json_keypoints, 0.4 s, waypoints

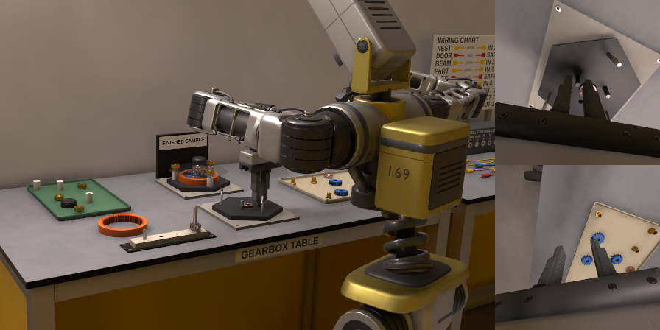R 318 -351 1022, 0 0 -100, 97 26 0, 40. L 430 -97 900, 0 0 -100, 9 100 0, 18. Base. Camera -666 1165 1409, 65 -72 -25, -73 -68 4
{"right": {"points": [318.0, -350.7, 1141.9, 288.9, -358.7, 1022.0, 346.6, -343.1, 1021.9]}, "left": {"points": [429.1, -96.6, 1020.2, 431.2, -78.3, 900.1, 427.9, -115.9, 900.2]}, "base": [0.0, 0.0, 0.000]}

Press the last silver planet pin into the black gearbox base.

{"right": {"points": [317.9, -350.8, 1142.0, 288.8, -358.8, 1022.0, 346.6, -343.1, 1021.9]}, "left": {"points": [429.3, -75.6, 1057.2, 431.4, -57.3, 937.1, 428.1, -94.9, 937.3]}, "base": [-0.2, 0.0, 0.000]}
